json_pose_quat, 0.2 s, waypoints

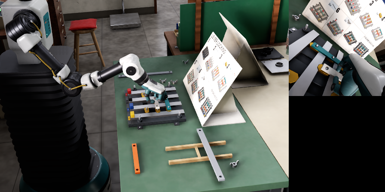R 602 -259 35, -1 -6 -100, 100 8 -1, 6, tips 17 32 107, 19 60 108, 6 45 63, -10 43 56, -22 42 51. Base. Camera 622 -1603 877, -5 86 -51, 100 2 -5
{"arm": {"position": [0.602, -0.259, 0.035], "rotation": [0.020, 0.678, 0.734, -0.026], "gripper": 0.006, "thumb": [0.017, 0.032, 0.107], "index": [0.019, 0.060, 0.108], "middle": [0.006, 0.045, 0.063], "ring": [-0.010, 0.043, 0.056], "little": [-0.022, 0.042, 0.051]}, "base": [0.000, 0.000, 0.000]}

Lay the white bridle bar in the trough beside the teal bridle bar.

{"arm": {"position": [0.604, -0.258, 0.029], "rotation": [0.021, 0.675, 0.737, -0.025], "gripper": 0.000, "thumb": [0.017, 0.036, 0.104], "index": [0.019, 0.054, 0.105], "ring": [-0.010, 0.043, 0.055], "little": [-0.021, 0.042, 0.051]}, "base": [0.000, 0.000, -0.001]}
